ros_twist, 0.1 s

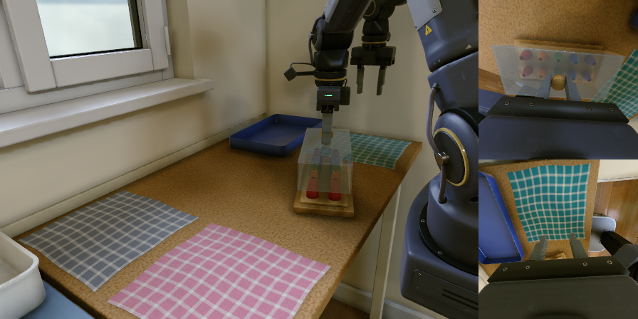R 442 -330 191, 0 0 -100, -99 -14 0, 45. L 406 -26 138, 0 0 -100, 47 -88 0, 27. Base. Camera 24 669 397, 64 -67 -37, -73 -68 -4

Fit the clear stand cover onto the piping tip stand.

right_twist: {linear: {x: 0.000, y: 0.000, z: 0.000}, angular: {x: 0.00, y: 0.00, z: 0.00}}
right_gripper: {position: 0.045}
left_twist: {linear: {x: 0.001, y: 0.002, z: -0.059}, angular: {x: 0.00, y: 0.00, z: 0.00}}
left_gripper: {position: 0.018}
cmd_vel: {linear: {x: 0.000, y: 0.000}, angular: {z: 0.00}}
